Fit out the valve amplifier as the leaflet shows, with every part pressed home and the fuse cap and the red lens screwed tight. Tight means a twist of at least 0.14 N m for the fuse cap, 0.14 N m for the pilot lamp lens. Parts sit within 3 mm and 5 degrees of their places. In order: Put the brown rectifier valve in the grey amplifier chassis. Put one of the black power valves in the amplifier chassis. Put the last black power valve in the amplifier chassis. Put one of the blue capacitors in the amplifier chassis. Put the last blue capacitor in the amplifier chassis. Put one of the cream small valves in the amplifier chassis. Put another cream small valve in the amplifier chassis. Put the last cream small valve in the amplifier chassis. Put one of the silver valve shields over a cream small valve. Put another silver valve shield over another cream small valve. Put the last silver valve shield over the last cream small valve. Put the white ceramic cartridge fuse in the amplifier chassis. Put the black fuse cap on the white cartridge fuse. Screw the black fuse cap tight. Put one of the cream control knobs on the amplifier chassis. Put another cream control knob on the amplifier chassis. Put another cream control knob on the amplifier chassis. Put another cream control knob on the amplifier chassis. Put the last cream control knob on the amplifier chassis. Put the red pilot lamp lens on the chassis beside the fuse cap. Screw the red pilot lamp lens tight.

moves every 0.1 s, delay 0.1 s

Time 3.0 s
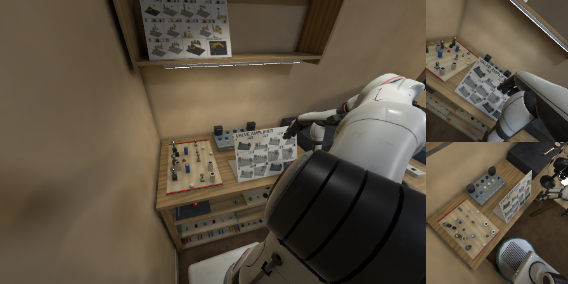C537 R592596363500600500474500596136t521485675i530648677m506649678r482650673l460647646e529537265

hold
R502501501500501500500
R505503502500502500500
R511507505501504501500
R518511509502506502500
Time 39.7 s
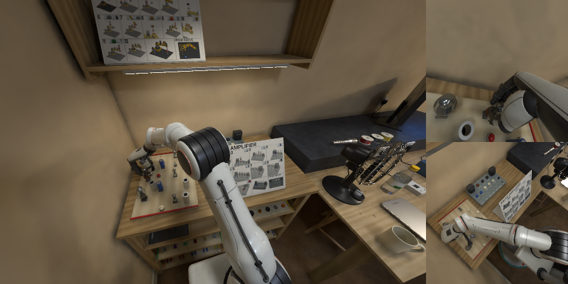C538 R399660385500600501403500522022t521544677i534584678m509589678r486558587l470557579e493555309

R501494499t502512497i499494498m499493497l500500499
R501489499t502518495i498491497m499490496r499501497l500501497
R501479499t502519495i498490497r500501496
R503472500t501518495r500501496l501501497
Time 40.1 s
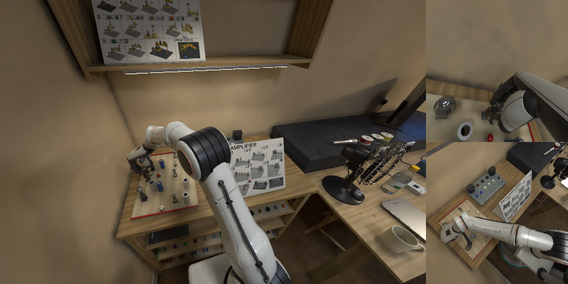C538 R400657385500600500403500522020t522545677i534583678m508588678r486559585l469558577e493555309

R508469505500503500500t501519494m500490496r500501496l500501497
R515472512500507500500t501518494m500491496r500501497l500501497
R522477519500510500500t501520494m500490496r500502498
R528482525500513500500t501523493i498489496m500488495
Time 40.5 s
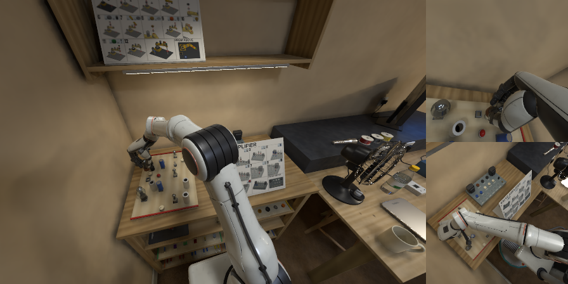C538 R404645389500600501404499529019t522545676i534583678m509588678r486560580l469559573e497551306

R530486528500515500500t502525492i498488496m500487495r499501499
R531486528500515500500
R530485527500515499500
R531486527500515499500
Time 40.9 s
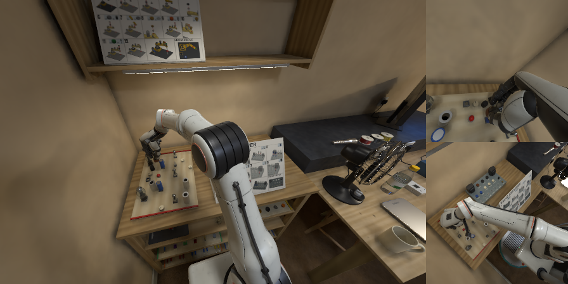C538 R416639401499600500413499550019t522545676i534582678m509588678r485561580l469559572e502549305

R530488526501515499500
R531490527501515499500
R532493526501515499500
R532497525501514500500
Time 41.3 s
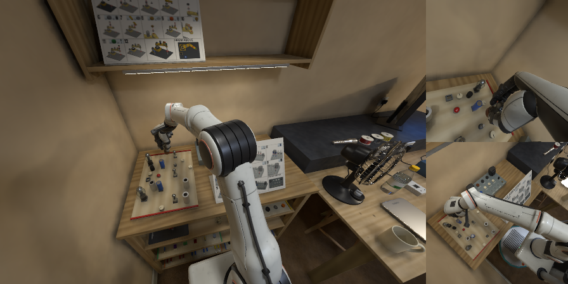C538 R429634413500600500427500568019t522545676i534582678m509588678r485561580l469559572e506548306

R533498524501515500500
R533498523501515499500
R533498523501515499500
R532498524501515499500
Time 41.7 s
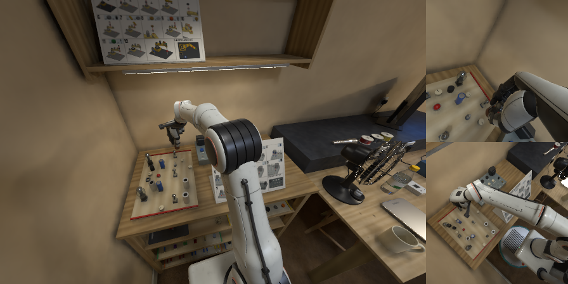C538 R443634423500600500444500583019t522545676i534582678m509588678r485561580l469559572e508548307

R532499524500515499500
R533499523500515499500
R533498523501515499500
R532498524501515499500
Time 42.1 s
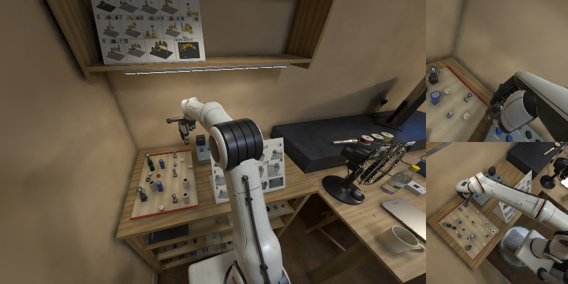C538 R457634434500600499464500593019t522545676i534582678m509588678r485561580l469559572e510549310

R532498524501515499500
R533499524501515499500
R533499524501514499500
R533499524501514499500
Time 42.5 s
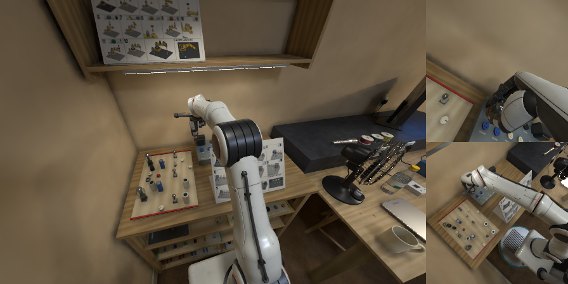C538 R469633443499600500483500599019t522545676i534582678m509588678r485561580l469559572e512552315

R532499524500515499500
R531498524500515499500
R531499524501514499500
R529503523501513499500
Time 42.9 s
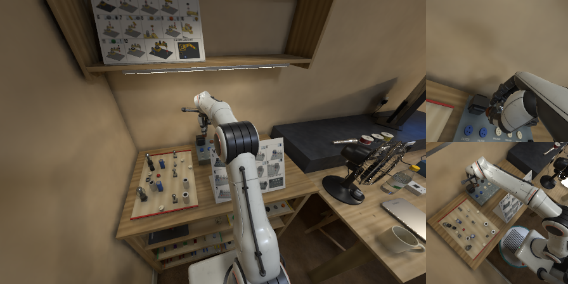C538 R484633456499600499508501600019t522545676i534582678m509588678r485561580l469559572e513557322

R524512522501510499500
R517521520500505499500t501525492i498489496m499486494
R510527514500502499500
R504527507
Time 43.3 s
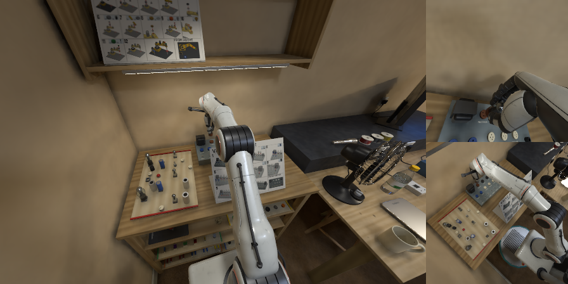C538 R493638464500600499520501598019t522545676i534582678m509588678r485561580l469559572e514565330

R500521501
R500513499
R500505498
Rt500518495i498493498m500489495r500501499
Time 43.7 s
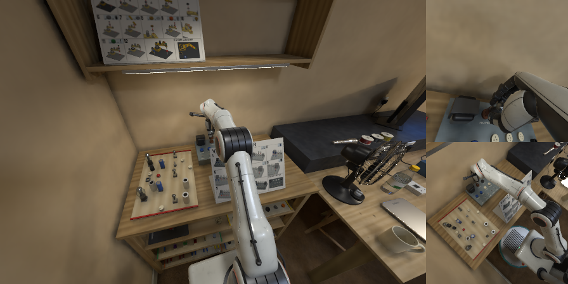C538 R494647466500600500521500598018t522545676i535582678m509588678r485561580l469559572e514568332

Rt500517495i498494498
hold
hold
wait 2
R501501500
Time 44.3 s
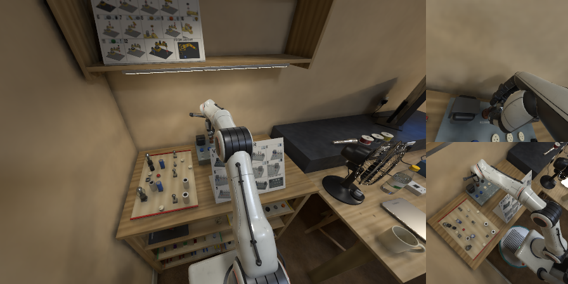C538 R494648466500600500521500598019t522545676i534582678m509588678r485561579l469559572e514567332

R501503502
R502504502
R502503502
R502502501
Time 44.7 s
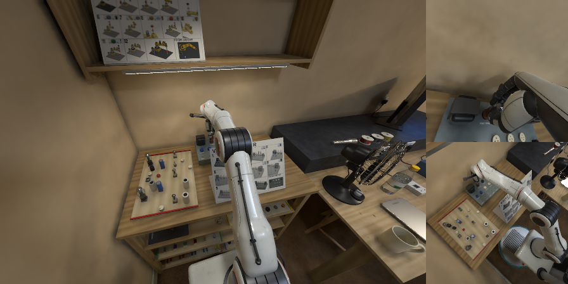C538 R495649467500600500521500598019t521545676i534582678m509588678r485561579l469559572e514569333

R501501500
R501501499
R501501499
R501501499
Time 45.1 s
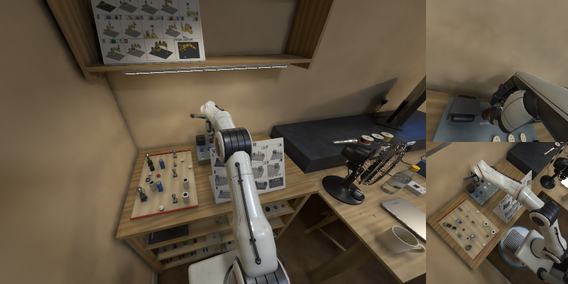C538 R495650467500600500521500598019t521545676i534582678m509588678r485561579l469559572e514569334

R500501499
R500501499
R500501499
R501502499
R501503499t501518495
